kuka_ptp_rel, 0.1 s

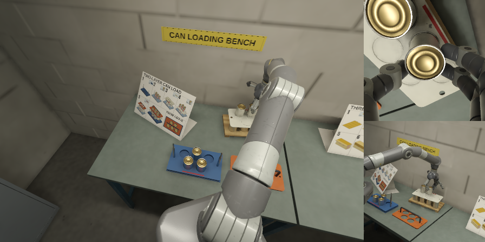R joints 48 67 12 47 -34 79 -3, 605 -512 166, 0 0 -100, 54 -84 0, 41, tips 0 -33 175, 30 31 178, 0 31 178, -30 119 162. Torso joints 911. Base. Camera 15 134 927, 62 -18 -76, -28 -96 0

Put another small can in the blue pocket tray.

PTP_REL {A1 -0.12, A2 -1.40, A3 -0.23, A4 0.12, A5 -0.12, A6 1.53, A7 -0.67}
GRIP(26.2)
SET_index({index_x 0.0, index_y -1.0, index_z 0.0})
SET_ring({ring_x 0.0, ring_y -2.3, ring_z 1.9})
